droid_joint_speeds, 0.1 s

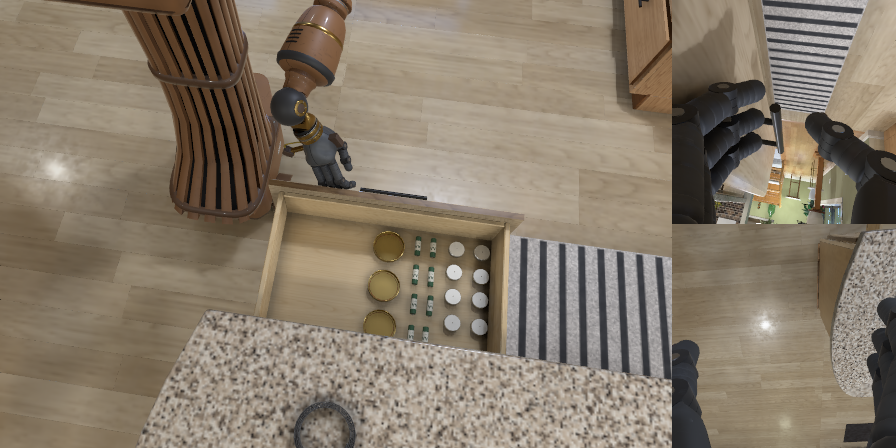R joints 112 -20 3 8 -114 -68, 673 7 679, 0 0 -100, 0 100 0, 126, tips 0 -75 145, 23 74 147, 0 74 147, -23 74 147. L joints -40 30 118 -11 -76 20, 247 470 84, 16 52 -84, -99 9 -14, 30, tips 0 25 145, 23 -22 146, 0 -23 147, -23 -24 147. Torso joints 871. Camera 753 524 1134, -34 -5 -94, -15 99 0

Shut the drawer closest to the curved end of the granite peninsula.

[0.10, 0.00, -0.19, 0.03, 0.10, -0.01, 0.00, 0.000, 0.000, 0.000, 0.000, 0.000, 0.000, 0.000, 0.000, 0.000, 0.000, 0.000, 0.000, 0.45, -0.03, -0.32, 0.20, 0.32, -0.19, 0.74, 0.000, 0.000, 0.000, 0.000, 0.000, 0.000, 0.000, 0.000, 0.000, 0.000, 0.000, 0.000, 0.000]
